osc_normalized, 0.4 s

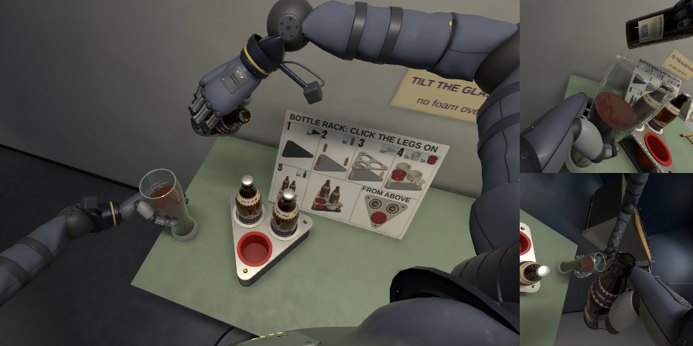R 525 -75 1237, 46 16 -87, -39 92 -4, 60, tips 20 12 125, 20 88 127, 4 88 126, -13 82 121, -27 87 110. L 478 80 1004, -45 -78 -44, -87 50 1, 50, tips 13 -13 124, 20 -77 125, 4 -79 126, -13 -81 122, -27 -79 109. Base. Head -19 54. Camera 121 -23 1600, 55 -19 -81, -32 -95 0

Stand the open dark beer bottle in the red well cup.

[-0.253, 0.005, -0.014, -0.128, 0.181, 0.556, 0.05, 0.000, 0.000, 0.000, 0.000, 0.000, 0.000, 0.000, 0.000, 0.000, 0.000, 0.000, 0.000, 0.000, 0.000, 0.000, 0.000, 0.000, 0.000, 0.000, 0.000, 0.000, 0.26, 0.000, 0.000, 0.000, 0.000, 0.000, 0.000, 0.000, 0.000, 0.000, 0.000, 0.000, 0.000, 0.000, 0.000, 0.000, 0.000, 0.000, 0.000, 0.000, 0.000]
